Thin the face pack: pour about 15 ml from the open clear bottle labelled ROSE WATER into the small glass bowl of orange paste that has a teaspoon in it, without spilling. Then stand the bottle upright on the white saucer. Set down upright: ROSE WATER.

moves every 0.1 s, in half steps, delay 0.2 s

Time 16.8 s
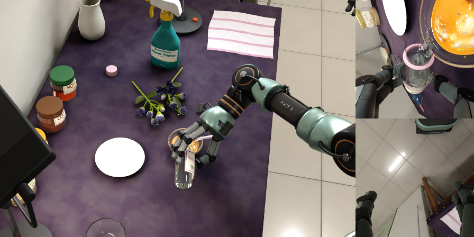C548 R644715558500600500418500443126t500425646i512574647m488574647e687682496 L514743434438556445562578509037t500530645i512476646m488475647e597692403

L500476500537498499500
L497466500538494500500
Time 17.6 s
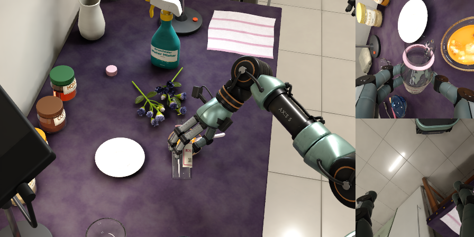C548 R644715558500600500418500443126t500425646i512574647m488574647e687681496 L511733435442576473558563552037t500530645i512476646m488475647e589689383

L470472505537488505500
L466476506537486505500
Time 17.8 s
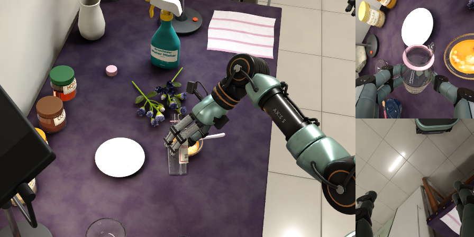C548 R643715558500600500418500443126t500425646i512574647m488574647e687681496 L508730436442579480555556562037t500530645i512476646m488475647e584687379

L463480507536486506500
L465484508536488509500
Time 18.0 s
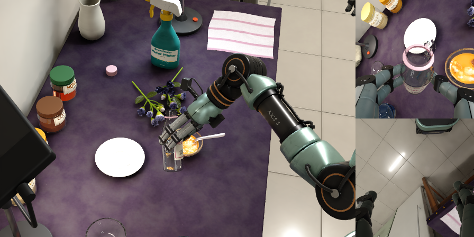C548 R643715558500600500418500443126t500425646i512574647m488574647e687681496 L505727437441580489551547572037t500530645i512476646m488475647e580684374

L463488509536488509500
L462490508536486509500
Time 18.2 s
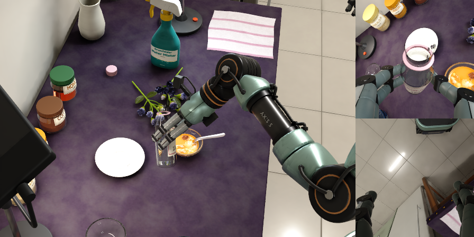C548 R643715558500600500418500443126t500425646i512574647m488574647e687681496 L500726438440580496546539580037t500530645i512476646m488475647e577681371

L461492507537486510500
L461494509536488512500
